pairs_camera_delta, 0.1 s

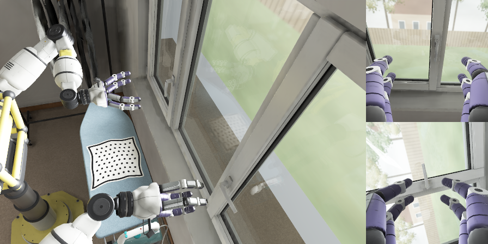R 41 291 887, 92 4 38, -34 52 78, 86, tips 29 -56 234, 29 56 234, -29 56 234, -29 -56 234. L -302 -189 1362, 92 -20 34, 37 73 -58, 202, tips 29 117 234, 29 -117 235, -29 -117 235, -29 117 234. Camera 2259, 14 -64 -75

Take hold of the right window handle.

R: position x=+26 y=+18 z=+1 rotation rx=-1.2 ry=+1.4 rz=-6.9 grip=-8 thumb thumb_x=+0 thumb_y=+4 thumb_z=+0 index index_x=+0 index_y=-4 index_z=+0 middle middle_x=+0 middle_y=-4 middle_z=+0 ring ring_x=+0 ring_y=+4 ring_z=+0 | L: position x=+0 y=+0 z=+0 rotation rx=+0.0 ry=-0.1 rz=-0.2 thumb thumb_x=+0 thumb_y=+0 thumb_z=+0 index index_x=+0 index_y=+1 index_z=+0 middle middle_x=+0 middle_y=+0 middle_z=+0 ring ring_x=+0 ring_y=+0 ring_z=+1
